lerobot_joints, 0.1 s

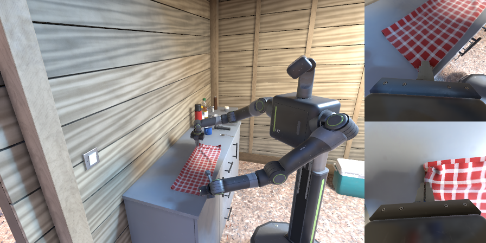R joints 4 61 64 51 -80 113, 369 -709 28, -5 -20 -98, -73 67 -10, 2. L joints 46 -14 36 43 -65 -89, 604 -144 18, 5 -75 -66, -99 4 -11, 0. Torso joints 802. Camera 1047 769 830, -33 -88 -34, -93 37 -6
{"right_j1.pos": 4.1, "right_j2.pos": 61.4, "right_j3.pos": 64.0, "right_j4.pos": 50.5, "right_j5.pos": -80.0, "right_j6.pos": 113.1, "right_grip.pos": 2, "left_j1.pos": 46.4, "left_j2.pos": -14.3, "left_j3.pos": 35.6, "left_j4.pos": 42.6, "left_j5.pos": -64.9, "left_j6.pos": -89.1, "left_grip.pos": 0, "t1.pos": 802.0}

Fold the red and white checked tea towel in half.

{"right_j1.pos": 4.4, "right_j2.pos": 61.3, "right_j3.pos": 63.7, "right_j4.pos": 50.4, "right_j5.pos": -80.1, "right_j6.pos": 112.9, "right_grip.pos": 27, "left_j1.pos": 46.6, "left_j2.pos": -14.3, "left_j3.pos": 35.0, "left_j4.pos": 42.4, "left_j5.pos": -64.6, "left_j6.pos": -89.2, "left_grip.pos": 0, "t1.pos": 801.7}
